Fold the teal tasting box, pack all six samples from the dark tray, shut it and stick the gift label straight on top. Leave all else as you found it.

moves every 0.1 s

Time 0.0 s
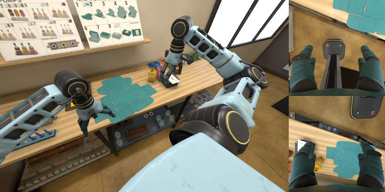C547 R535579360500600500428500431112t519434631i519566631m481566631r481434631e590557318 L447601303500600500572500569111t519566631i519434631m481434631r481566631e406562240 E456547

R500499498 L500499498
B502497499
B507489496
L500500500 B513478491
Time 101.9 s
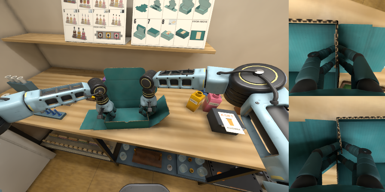C543 R505614335500600495400500496000t518502627i519516630m481507627r481494626e568540299 L448621332500600500400500494000t519505630i519493630m481496630r481509630e392554282 E500543

L501503499t500471478i500541463m500539464
L501505499r500459465
L501508499t500471479i500540464
L501510499
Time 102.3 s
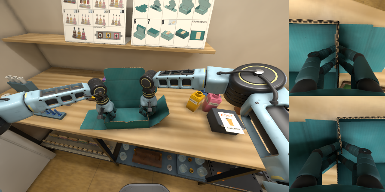C543 R505615335500600495400500496000t518502627i519516630m481507627r481494626e568540300 L448622333500600500400500494000t519505630i519494630m481497630r481509630e392555282 E500543

L501511499
hold
hold
Rt500496501i500499498m500503500r500496500
Rt500481503i500511499m500509499r500490499 L500513499
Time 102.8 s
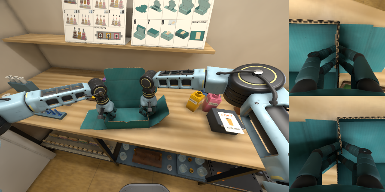C543 R505615336500600495400500496000t518502627i519516630m481507627r481494626e568540300 L448622333500600500400500494000t519505630i519494630m481497630r481509630e392555283 E500543

Rt500483501i500509498m500508498r500492498
Rt500483501i500511499m500508498r500492498 L500514499
Rt500481501i500509501m500515503r500485503
Rt500486502i500505502m500514504r500487504
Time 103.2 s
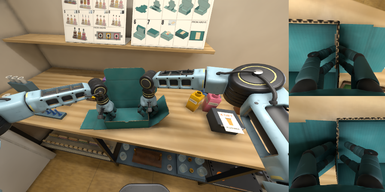C543 R505615336500600496400500496029t518481629i519526628m481517626r481483625e568540300 L448622333500600500400500494000t519505630i519494630m481497630r481509630e392555283 E500543

Ri500502503m500509504r500491504
Rt501498501m500505503r500495503
hold
hold
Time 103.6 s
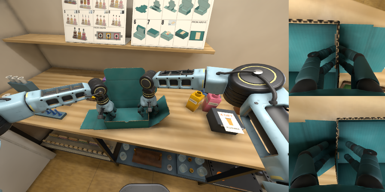C543 R505615336500600496400500496040t519472631i519529631m481528630r481473630e568540300 L448622333500600500400500494000t519505630i519494630m481497630r481509630e392555283 E500543

Rr500499501
hold
hold
hold
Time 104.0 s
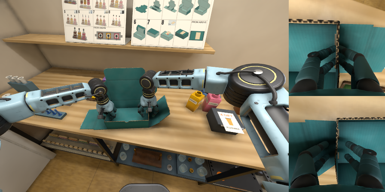C543 R505615336500600496400500496040t519472631i519529631m481528631r481472631e568540300 L448622333500600500400500494000t519505630i519494630m481497630r481509630e392555283 E500543

hold
R500501502
hold
hold
hold
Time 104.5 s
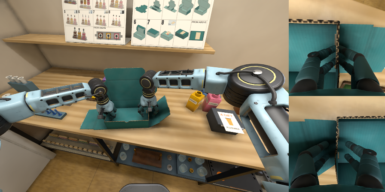C543 R505615336500600496400500496040t519472631i519529631m481528631r481472631e567541301 L448622333500600500400500494000t519505630i519494630m481497630r481509630e392555283 E500543

R501476501502500505500t500494500i500505500m500506501r500494501
R506452502504500510500t500491500i500509500m500509501r500491501
R521436503504500518500i500508500m500508500r500492500e552479481
R537438503502500523500e567488473
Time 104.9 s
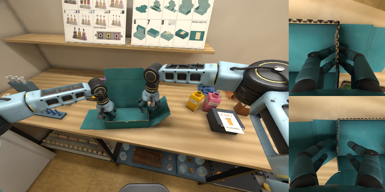C543 R506603336491600499400491496053t519465631i519535631m481535631r481465631e576536298 L448622333500600500400500494000t519505630i519494630m481497630r481509630e392555283 E500543

R552447503499500529500e579503465
R558458503498500533500m500501500e579518459
R552481503498499535500e570532459
R539505503498500535500e554540464
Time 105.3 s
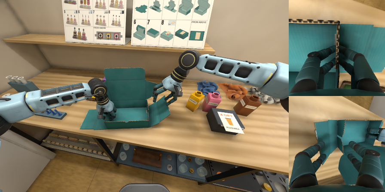C543 R522588337457590499410457496057t519464631i519537631m481537631r481463631e601540285 L448622333500600500400500494000t519505630i519494630m481497630r481509630e392555283 E500543

R516522502498500525500e530532479
R496527502e510521494
R488520501 L500514499500500500500
R490511500500500501500
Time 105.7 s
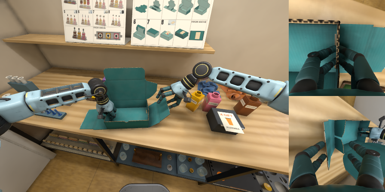C543 R525594337439579497421439497057t519463631i519537631m481537631r481463631e607548281 L448622333500600500400500494000t519506630i519494630m481497630r481509630e392555283 E500543

R496504500
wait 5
R499500501
hold
hold
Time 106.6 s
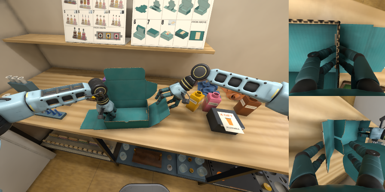C543 R524595337438579498421438496057t519463631i519537631m481537631r481463631e607549281 L448622333499600500400500494000t519506630i519494630m481497630r481509630e392555283 E500543

R490502501
R481503501
R476500501499500500500
R475495500
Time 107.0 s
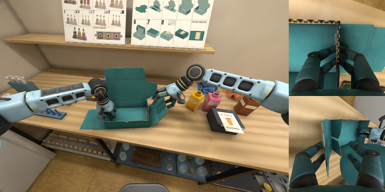C543 R518595337438579497421438497057t519463631i519537631m481537631r481463631e605548284 L448622333499600500400499494000t519506630i519494630m481497630r481509630e392555283 E500543

R467488499
R457483499e475486518
R448484498
R446489498
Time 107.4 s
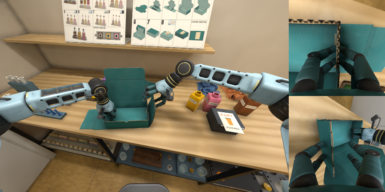C543 R504590337439579497421439497057t519463631i519537631m481537631r481463631e598545289 L448622333499600500400499494000t519506630i519494630m481497630r481509630e392555283 E500543

R450500498
R457510499
R467520499
R475526499e484507509
